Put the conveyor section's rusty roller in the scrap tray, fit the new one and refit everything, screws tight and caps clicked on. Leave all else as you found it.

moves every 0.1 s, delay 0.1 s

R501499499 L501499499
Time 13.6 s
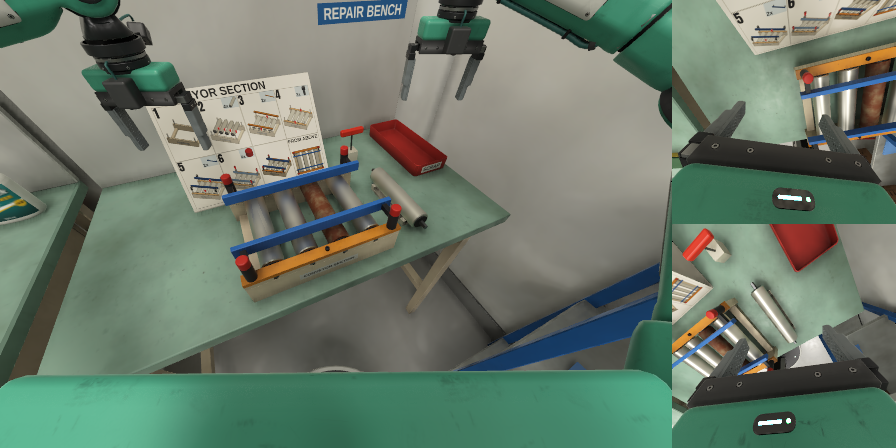C550 R552549383500600500600500500110e610520314 L422558347500600499600500500110e358518283

R501498499 L501498499
R500496498e498497502 L500495499e501496502
R500492498e498493502 L500492498e501492502
R500488498e498489502 L501488498e501489502
R501484499e498486502 L501484499e501485502
R501481499e498482502 L501481499e501481502
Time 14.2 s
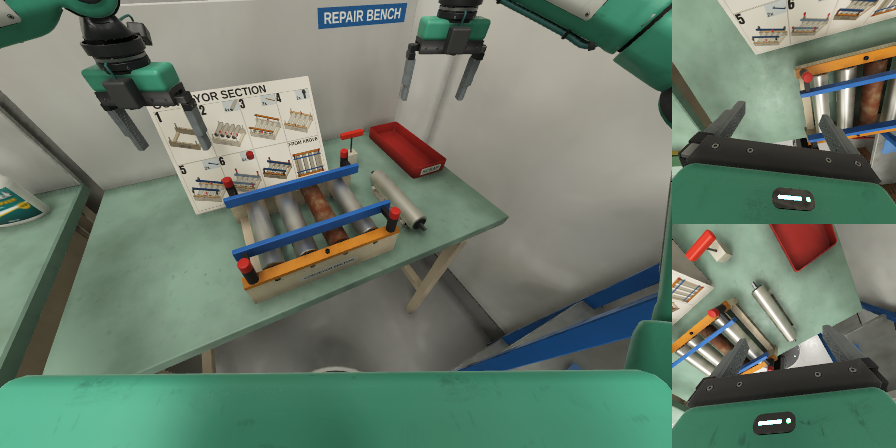C550 R552549383500600500600500500110e610520314 L422558347500600499600500500110e358518283

R501478499e498479502 L500478499e501478502
R500475498e497478502 L500475498e502477502
R500471498e496477502 L500471499e502477502
R500473499e496477502 L501473499e502477503
R501476499e497478502 L501476499e502478503
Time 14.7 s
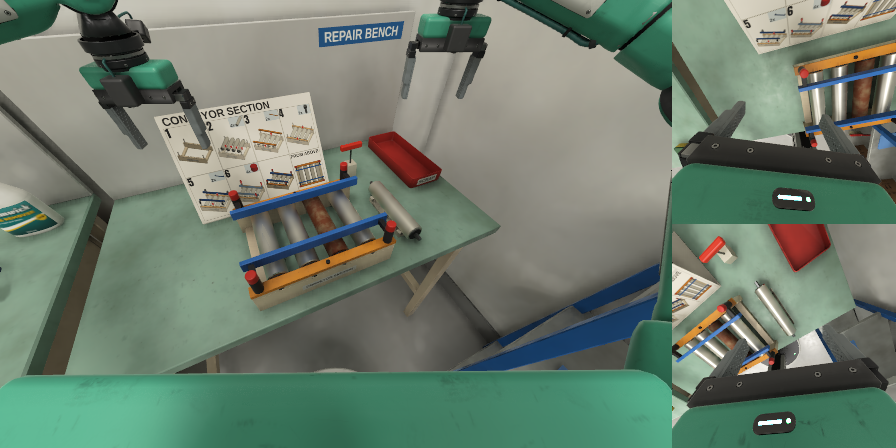C550 R552548382500600500600500500110e609520314 L422557347500600499600500500110e358518283

R501478499e498480501 L501478499e502479502
R501479499e498481501 L501479499e501480502
R501479499e498481502 L500479499e501480502
R500479498e498481502 L500479499e501480502
R500481498e498482502 L500480498e501480502
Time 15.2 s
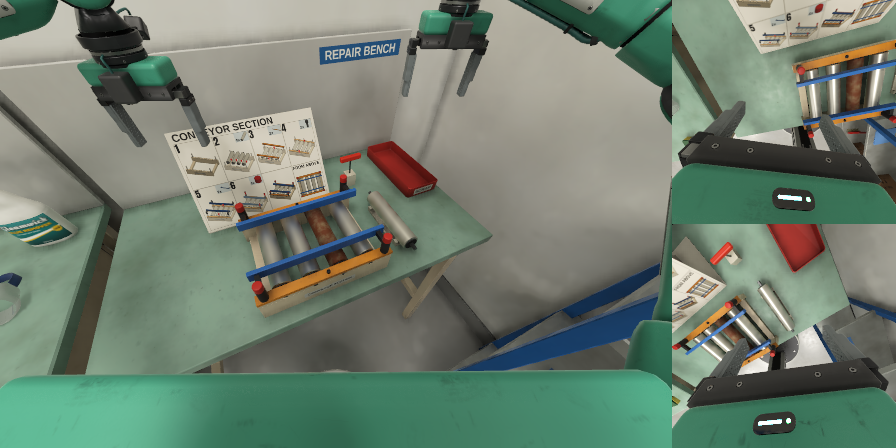C550 R552547383500600500600500500110e609519314 L422556347500600499600500500110e358518283

R501479499e498480502 L501478498e501479502
R501477499e498479502 L501477499e502478503
R501477498e498479502 L501477499e502478503
R501478498e498479502 L501477499e502479502
R501478499e497480502 L501478499e501479502
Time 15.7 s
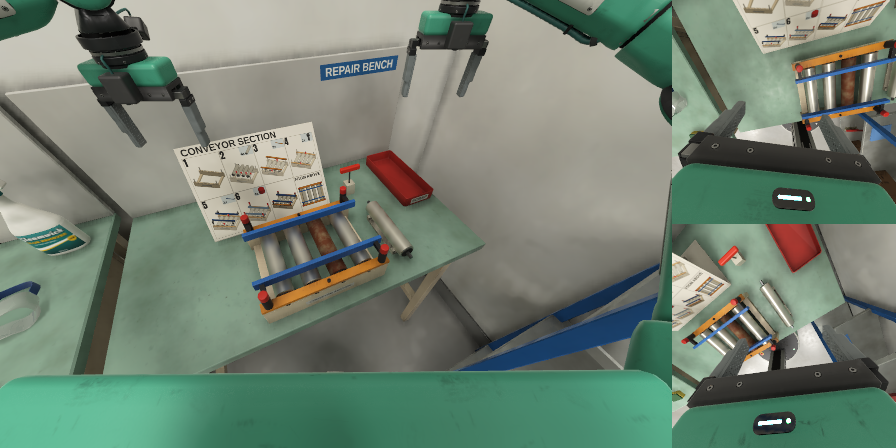C550 R552548382500600500600500500110e609520314 L422557347500600499600500500110e358518283

R500478499e497480502 L500479499e501480502
R500479499e498480502 L500479498e501480502
R500478498e498480502 L500478498e501479502
R501478498e498479502 L501478499e502478502
R501478498e498480502 L501478499e502479503
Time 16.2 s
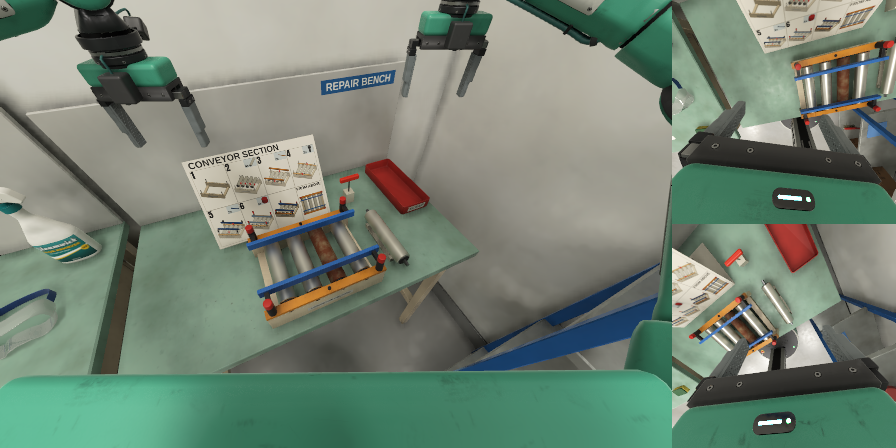C550 R552548382500600500600500500110e609520314 L422557347500600499600500500110e358518282

R501479499e498480502 L501478498e501479503
R501476499e497478502 L501476498e501477502
R501477499e497479502 L501476499e502478502
R500478498e498480502 L501478499e502479503
R500478498e498479502 L500478499e501479502
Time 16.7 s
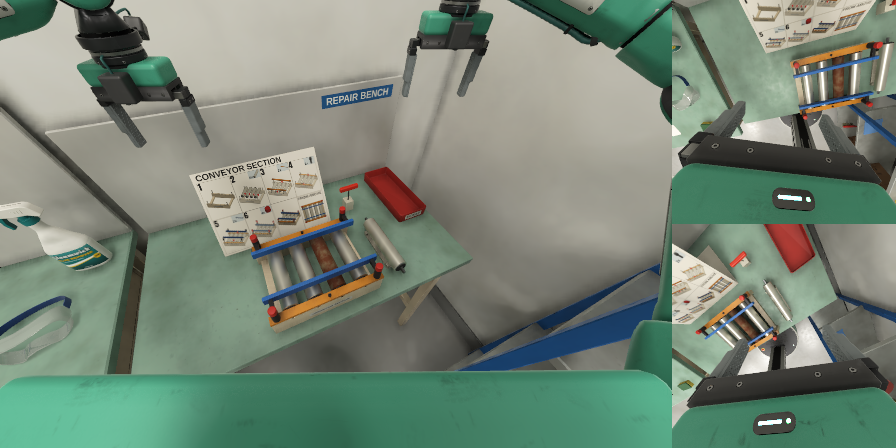C550 R552547383500600500600500500110e609519314 L422556347500600499600500500110e358518282

R501477499e498478502 L500477498e501478502
R501477499e498478502 L501477498e502477502
R501477498e498479502 L501477498e502477503
R501476498e497478502 L501475499e502477503
R501477498e497479502 L501477499e502478503
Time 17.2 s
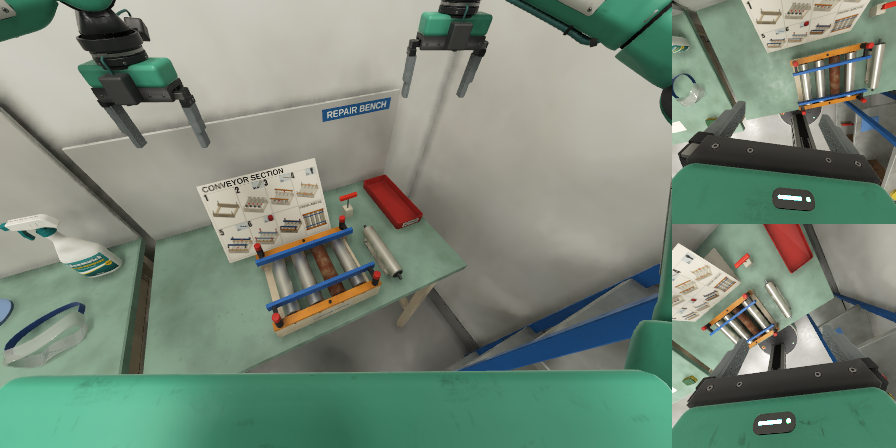C550 R552548382500600500600500500110e609520314 L422557347500600499600500500110e358518282

R500479498e497480502 L501479498e502479502
R500480498e498481502 L500480498e501480502
R500482499e499482502 L500482499e501481503
R501487499e499485502 L501487499e501484503
R501491498e499490502 L501491499e501489503
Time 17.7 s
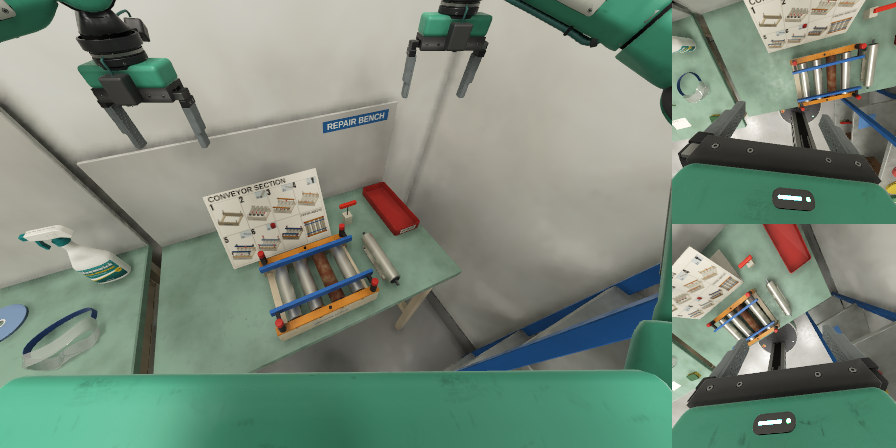C550 R552548382500600500600500500110e610520314 L422557347500600499600500500110e358518282

R501494498 L501494498e501495502
hold
hold
hold
hold
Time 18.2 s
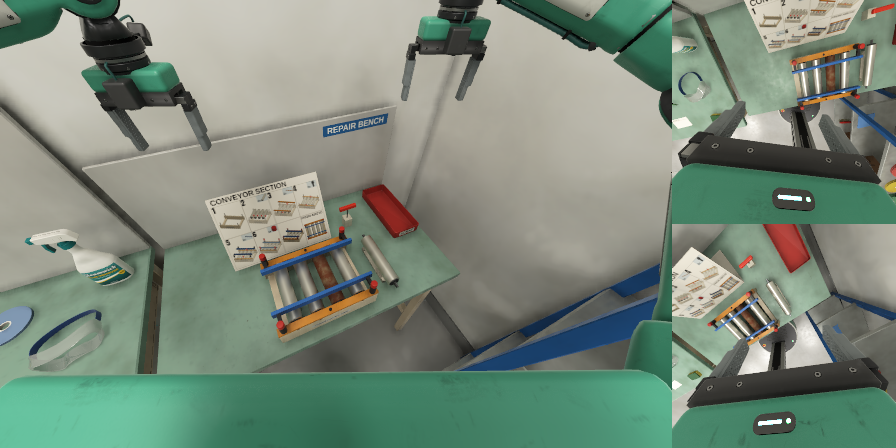C550 R552549382500600500600500500110e610520314 L422558347500600499600500500110e357518282

hold
B502496507
B506489520
B510481535
B514474548
B518468559
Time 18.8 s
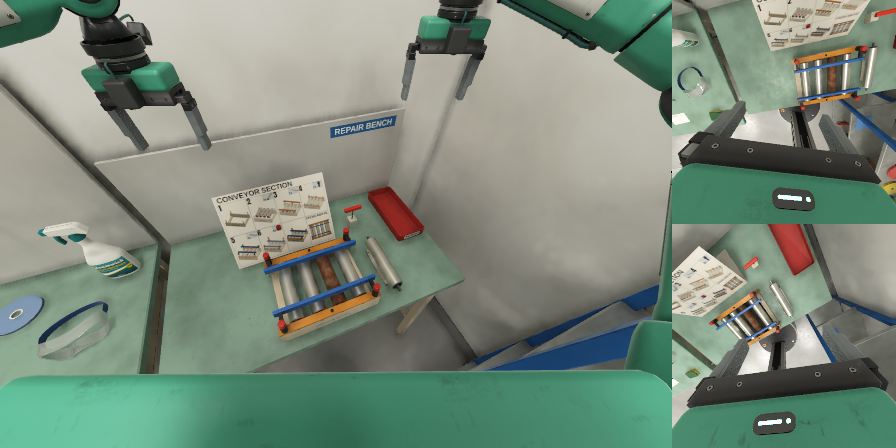C549 R552549383500600500600500500110e611520314 L422558347500600499600500500110e358518283

B520465567
L501499499 B522462572
B522462572
B521463570
B519467563
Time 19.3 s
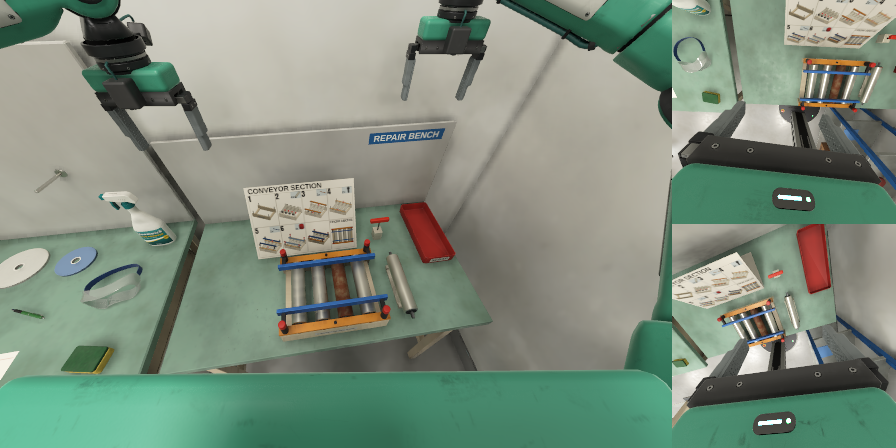C550 R552549383500600500600500500110e609520314 L422558347500600499600500500110e357518283

B516471554
B512478542
B507486527
hold
hold
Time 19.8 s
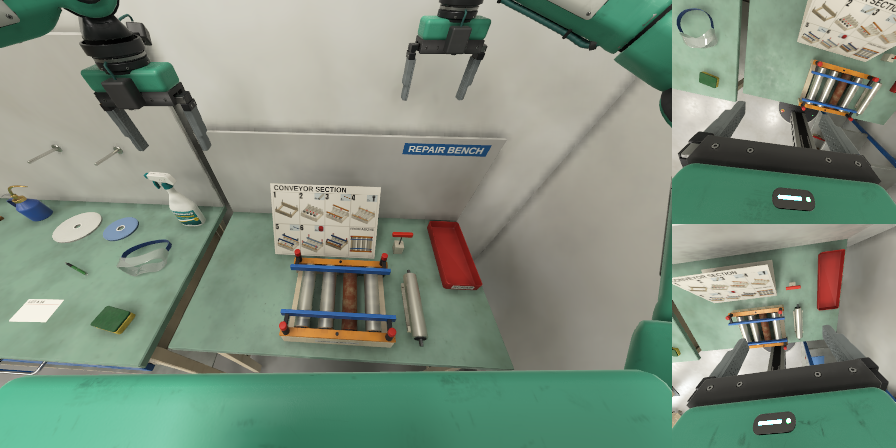C550 R552549382500600500600500500110e609520313 L422558347499600499600501500110e357518281

hold
hold
hold
hold
hold
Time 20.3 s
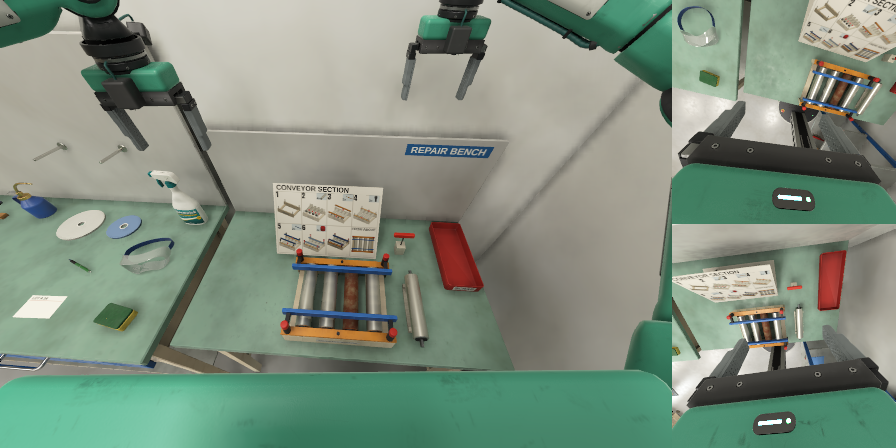C550 R552549382500600500600500500110e610520314 L422558347500600499600500500110e358518283

hold
hold
hold
hold
R500507497500503500500 L504508500500498500497
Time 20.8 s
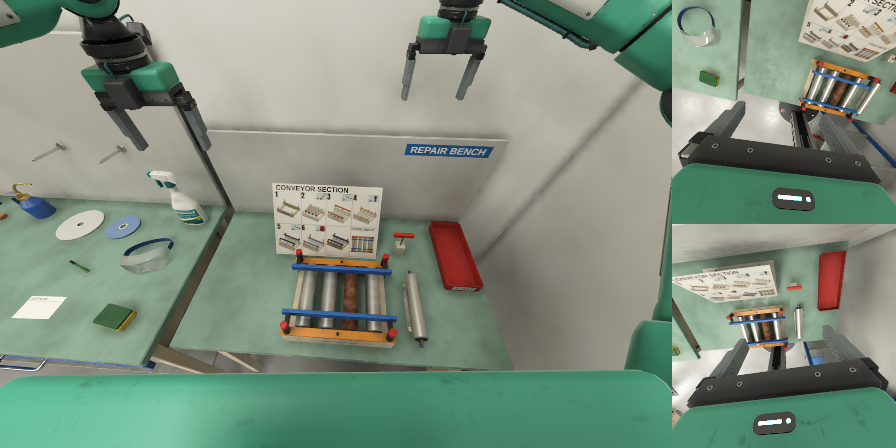C550 R552549382500600500600500500110e610520314 L422558347500600499600500500110e357518282

R500517495500507500492 L508518502500495500491
R499530492500512500500 L514531503500492500500
R498539490500516500493 L518540504500489500492
R497547488500519500500 L520547505500488500500e509508518
R497550487500521500494 L521550506501487500493e511508520
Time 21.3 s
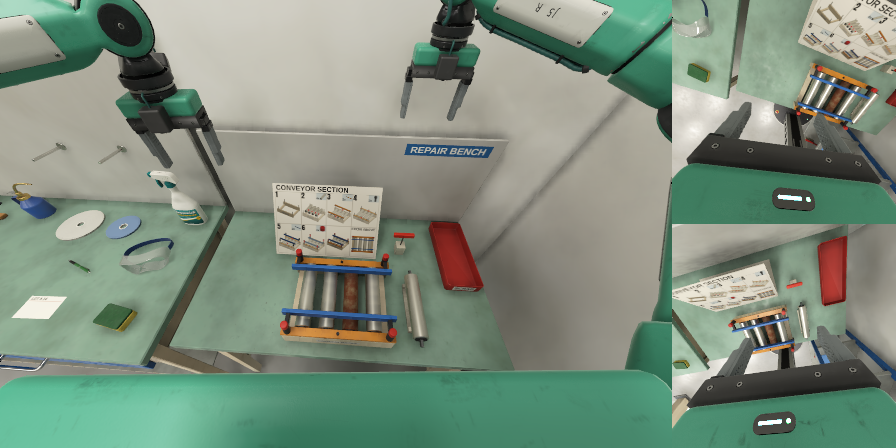C550 R551561380500600500599500484095e614525313 L427571349499600499599501511093e359521287

R496551486500521501500 L522552505501486500500e512510522
R496551486501521501493 L522552505501486499493e513513524
R496552486500521500500 L521552505501486499500e515514525
R496552486500521500493 L521552505500486500492e517515526
R496551487500521501500 L521552506500486500500e519517527
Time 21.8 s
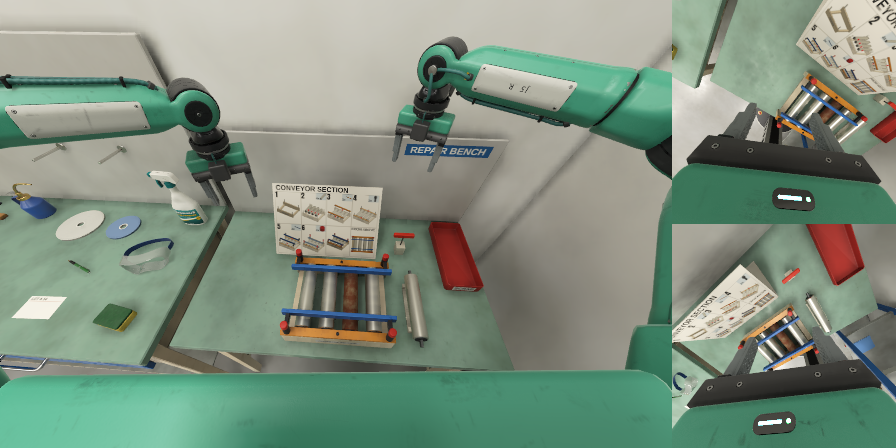C550 R549589373500600500585500447082e619535313 L438599352500600499593501536079e365527298

R496551487500521501494 L521552506501487499493e521519527
R496550487500521500500 L522551505501487499500e521520526
R495551486500521500493 L521551505501486500493e524523527
R495551486500521500500 L521551506501486500500e525525526
R495552486500521500493 L521553506501486499492e527528525
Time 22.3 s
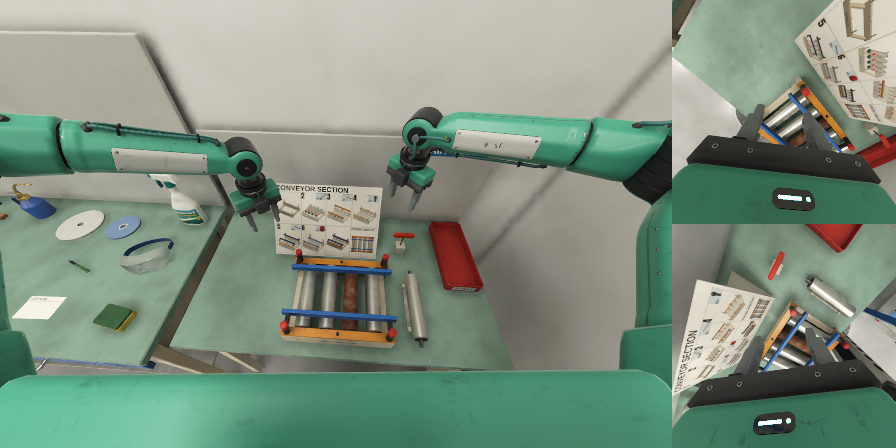C550 R546617367500600500558500419062e621546313 L449627356499600499581501558057e376537311

R496551487501521500500 L521553506500486499500e527530523
R496551487501521500493 L521551506500487500494e528530521
R495551486500521501500 L520549505501487500500e527531518
R495551486500521501495e492526505 L518545504501488499497e525531515
R496547488501520500500e491522505 L513534504501491499500
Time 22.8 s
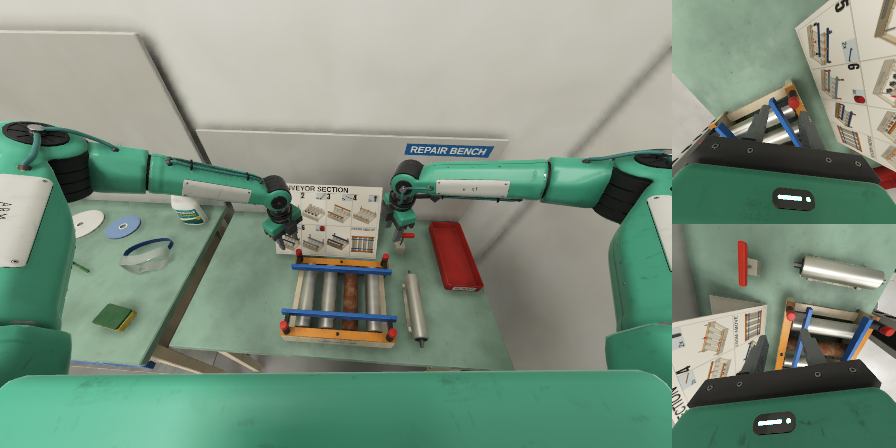C550 R544645360500600500523500403048e619558315 L460655359499600499564501577043e390551322

R496542489501518500497 L509522502501494500500
R496533490500514500500 L504511500
R498521493500509500500 L501502500
R499510496
hold
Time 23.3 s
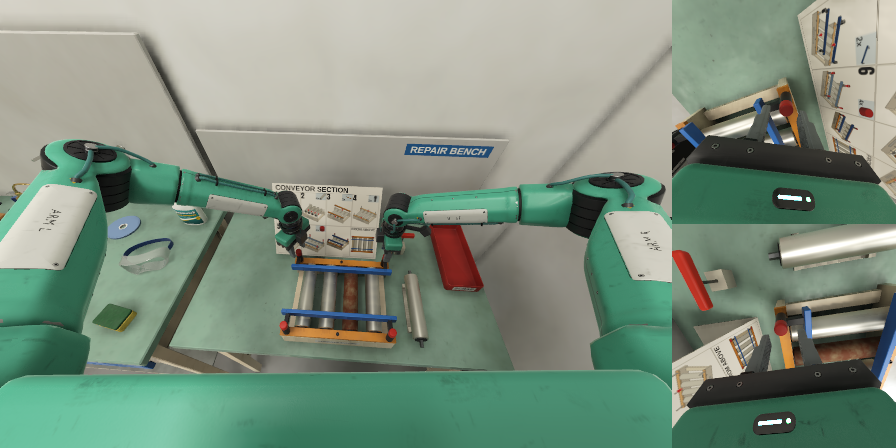C550 R542665355500600500494500400040e616569317 L465666361500600500557500583040e396559325

R499499499500500500500 L500499498500499500500
hold
hold
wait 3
R500498498 L499498498
hold
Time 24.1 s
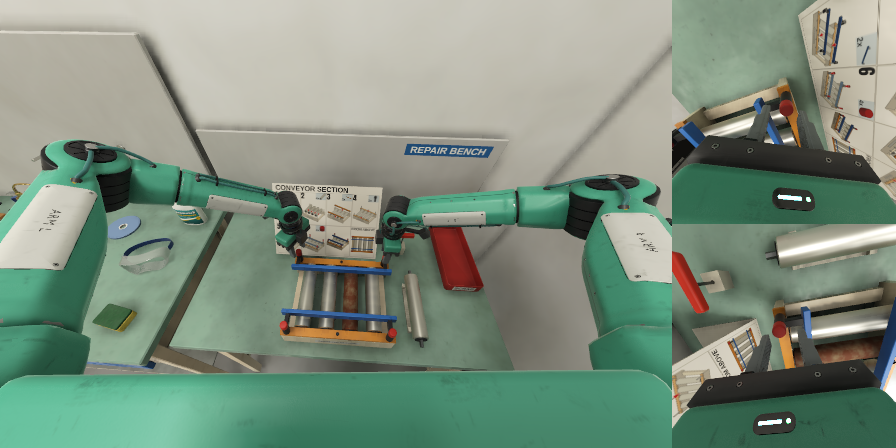C550 R542666355500600500493500400040e616570317 L465666361500600500556500583040e396559326

hold
hold
R503498501 L500501501
R505498503 L500503503
R505502503 L501509502
R503509501 L501514499
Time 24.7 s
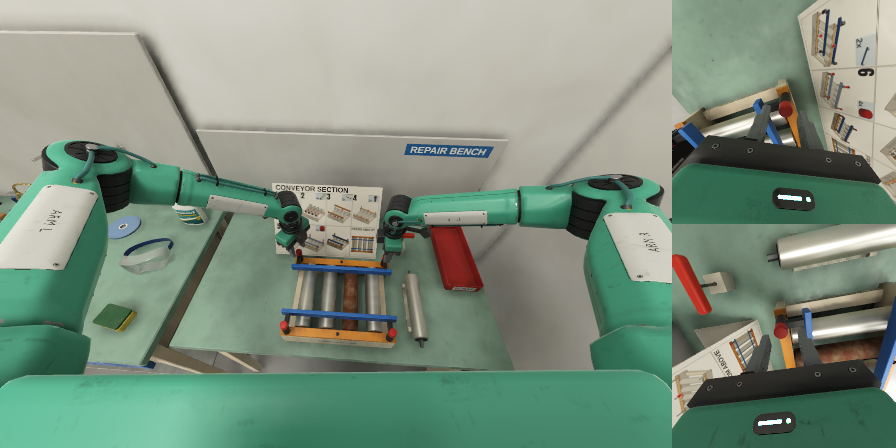C550 R543666356500600500493500400040e617569316 L465667361500600500556500583040e396559326

R501513499 L500511498
R500512499
R499506499
hold
hold
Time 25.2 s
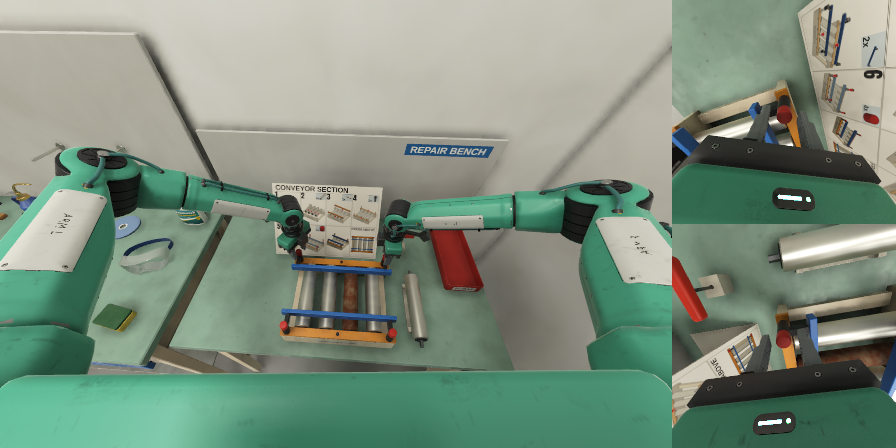C550 R544671356500600500493500400040e616572316 L465671361500600500556500583040e397562326

L500499499500500500460
hold
hold
hold
R500499498500500500460
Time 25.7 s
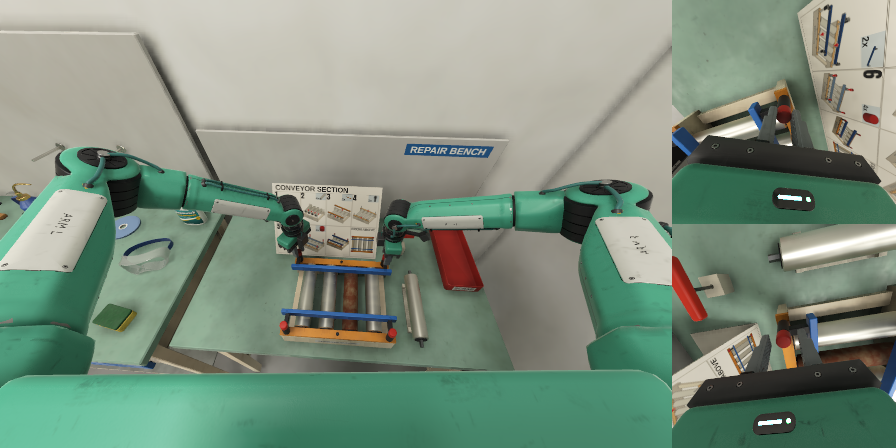C550 R544671356500600500493500400040e616572316 L465671362500600500556500583021e397562326

hold
hold
hold
hold
hold
R499491498 L499492498
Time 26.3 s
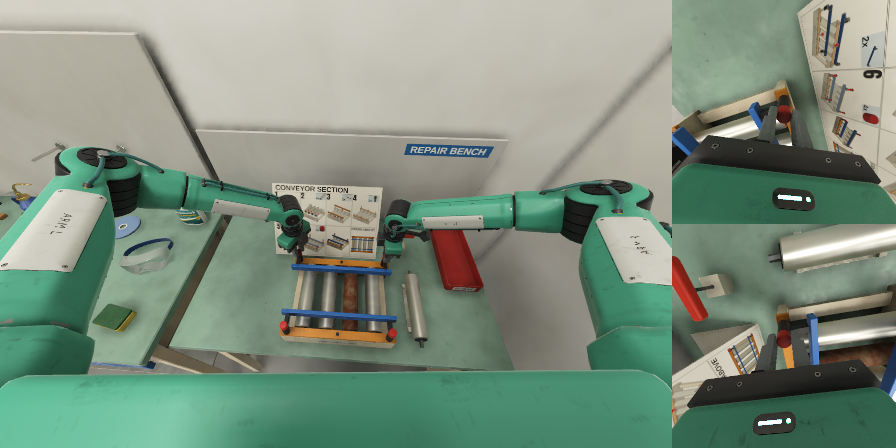C550 R544671356500600500493500400021e616572316 L465671361500600500556500583021e397562326

R500483498 L499484498
R502475498 L497475498e496485499
R504476499 L495475499
R507485502 L493484500
R508497504 L491496500
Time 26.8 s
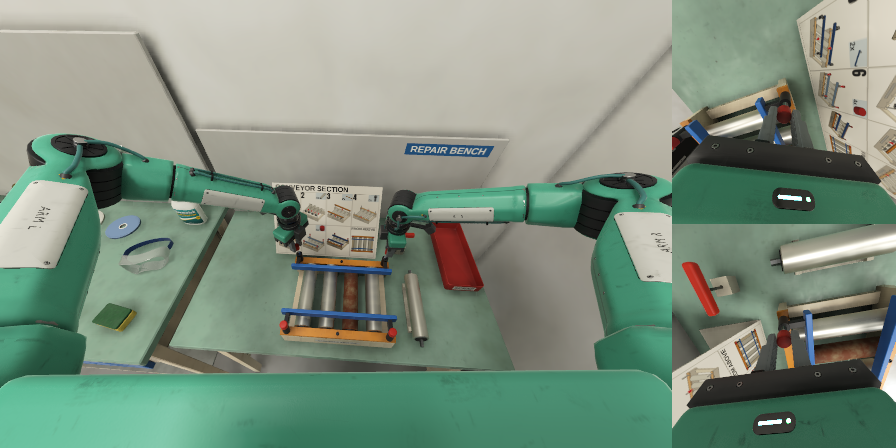C550 R545661357500600500493500400021e618568316 L463661362500600500556500583021e395556325

R510505504e501500499 L490503500
R511508503 L489507500
R510507502 L483514500
R508507502501501500500 L476523499
R507511502 L469530500
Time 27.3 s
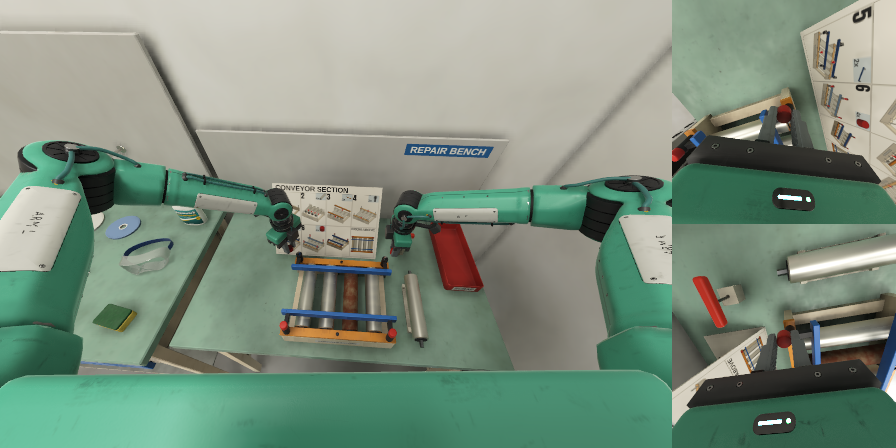C550 R550665359500600500493500400021e620568314 L456666362500600500556500583021e391558323

R508519502 L465535501e484530489
R511532504 L464537502e482532486
R514542505 L464537501e488527489
R515548505 L466537501501500500500e492523491
R516549505 L469537501e496522493
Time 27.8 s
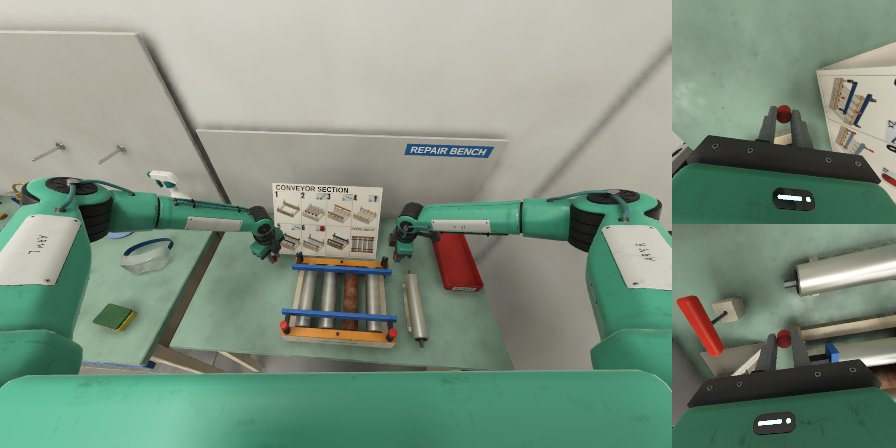C550 R557681361500600500492500400021e620575313 L438685363500600500556500583021e383571317

R512545503 L479534500e503522497
R507539502 L489529500
R503528501 L496521499
R501518499 L499514499
R500507498 L501506498
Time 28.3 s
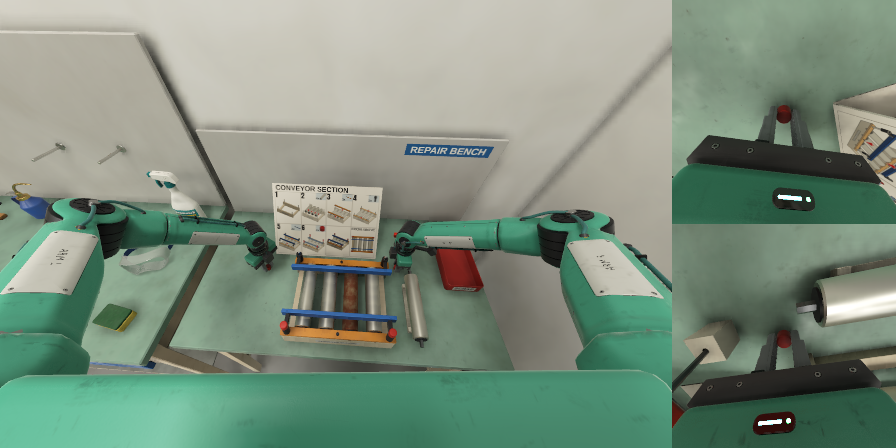C550 R561702363500600500493500400021e614587313 L430701364500600500556500583021e383581315

L501501498
hold
hold
R500500499500500500519 L500499499500500500519
hold
hold
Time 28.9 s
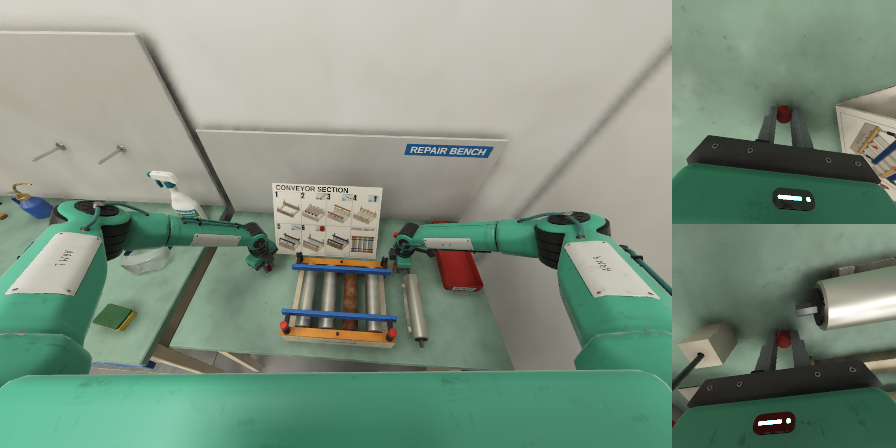C550 R561703363500600500493500400026e614589313 L431702364500600500556500583024e384582315

L500499499
R500497499 L500498499
R500489499 L500491499
R500481499 L500482499
R499472494 L502473495500501500500e493483500
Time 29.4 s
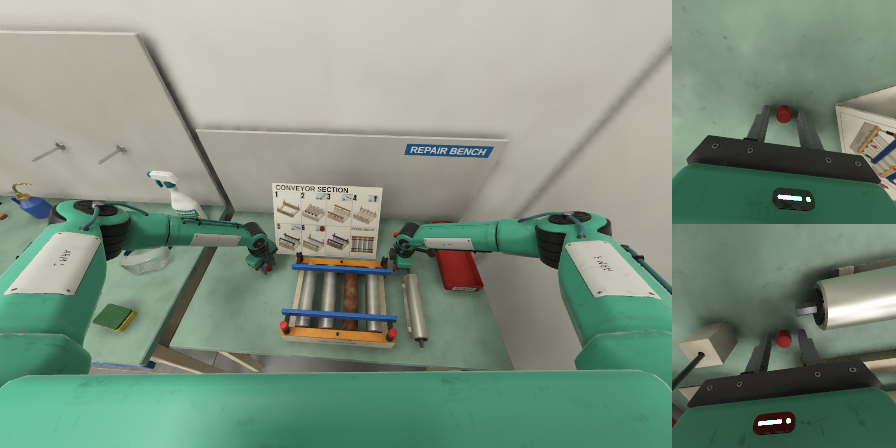C550 R561701363500600500493500400040e614588313 L431701363500600500556500583040e383582315

R497466486 L505468489500503500500e491479499
R493467473 L510470478500505500500e487487494
R489472461 L515475466500507500500e484493490
R486476453e513487494 L518479458500509500500e487495491
R485476451e511488494 L520479455500510500500e491492494
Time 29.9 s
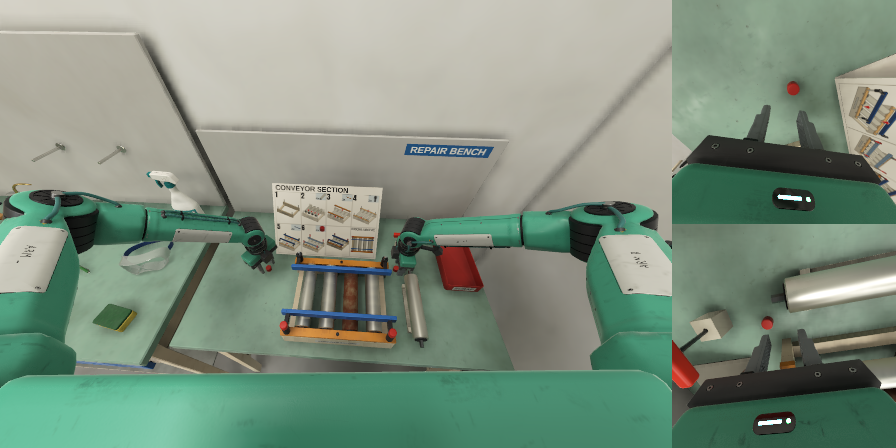C550 R558686353500600501493501400040e622579310 L434687355500600500562500579040e376573312

R485476450e510491494 L521480454499510500500e496491497
R485477450e509494494 L522480454499511500500e498492499
R485477450e506495495 L522480454500511500500e498493501
R486477450e504497497 L521480453500511500500e501494501
R485478449e502499499 L521480453499510500500e503496503
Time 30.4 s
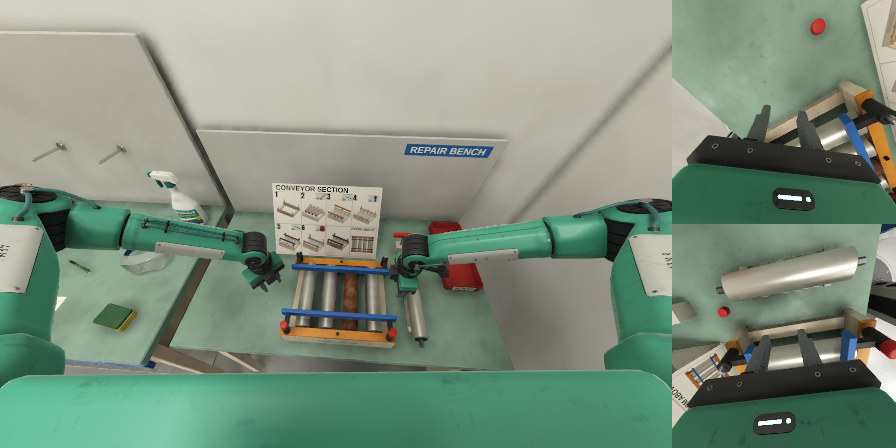C550 R549674327500600501492501400040e628574306 L445676331500600501576499565040e372569310

R484480448e498503501 L520481455499510500500e506497505
R484485449e495508503 L517484462500509500500
R486490453e492510505 L513488472500507500500
R489495463 L508493481499504500500
R492497475 L506495487499502500500
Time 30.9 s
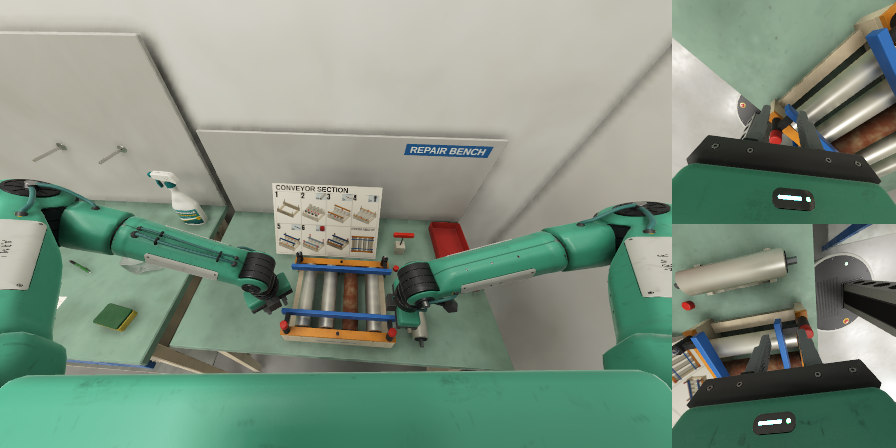C549 R541665301500600501493501400040e627576307 L455668311500600501586500552040e374567312

R496499487 L507494485500503500500
L509492479500505500500
L510492478500505500500
L509494481500504500500
L505497488
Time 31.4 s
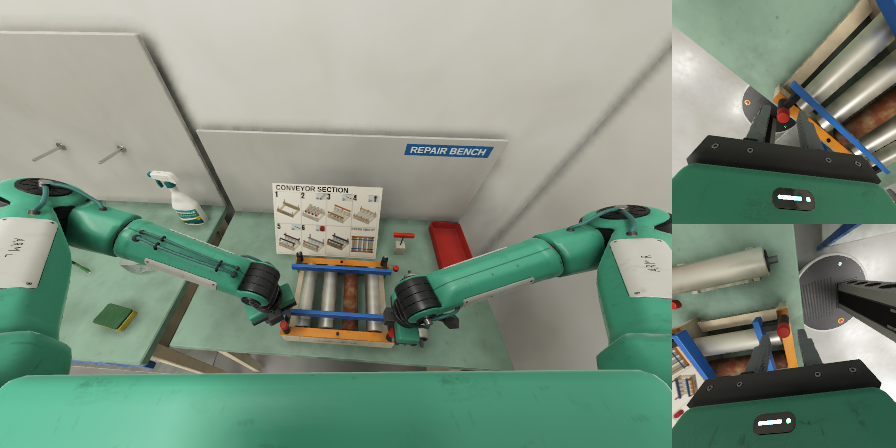C550 R539664294500600500493500400040e625579308 L459664302500600500589500546040e377568314

Le503499502
hold
hold
hold
R499507499 L501506500
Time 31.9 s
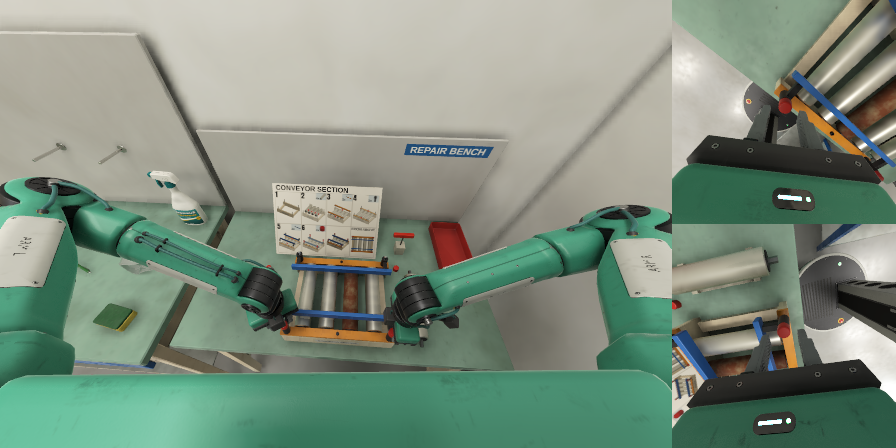C550 R539664295500600500493500400040e625579308 L460664299500600500590500544040e378569315

R498514499 L502514501
R499517500 L501518500
R500515500 L500516499
R500509499 L500509499
hold
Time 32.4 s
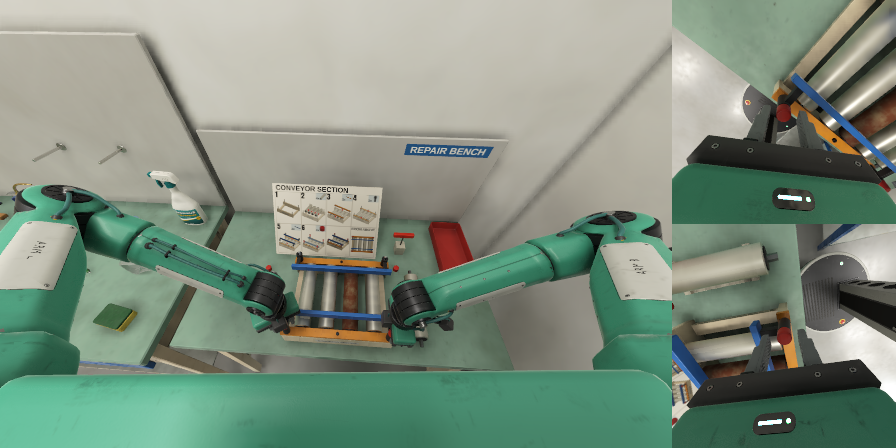C550 R539671295500600500493500400040e624583308 L461670300500600500590500544040e380574315

hold
R500499499500500500460 L500500499500500500460
L500500499
Le502497502
hold
